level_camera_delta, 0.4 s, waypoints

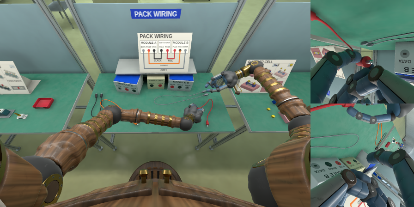R 380 633 556, -82 56 -9, -57 -79 25, 0, tips 0 35 115, 25 0 179, 0 -8 139, -25 0 179. L 320 773 457, 53 55 65, -76 64 8, 0, tips 0 -35 115, 16 0 180, 0 7 139, -18 1 181. Base. Head 0 56. Camera 879, 0 83 55, 100 0 0

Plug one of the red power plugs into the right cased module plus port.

R500500500t500500507i500500500m500492488r500500500 L472485520526517511500t500501507i488500494m500508488r512500494 B500500500
